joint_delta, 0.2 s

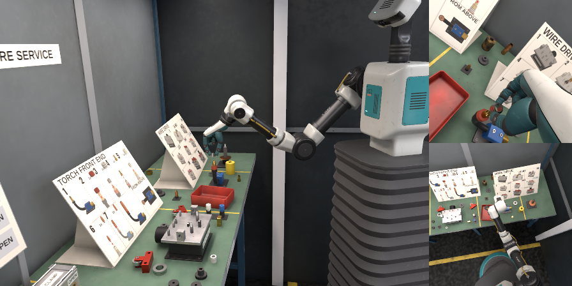R joints 36 5 92 -7 -94 15, 581 -298 179, -1 0 -100, 94 -34 -1, 5, tips 15 34 124, 16 62 125, 7 45 63, -10 42 56, -22 42 51. Torso joints 456. Base. Camera 775 1044 600, -14 -95 -27, -99 16 -4

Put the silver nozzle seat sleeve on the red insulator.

R486499508496514501495t501510497i500491497m500500500r500500500l501499501 B500500500
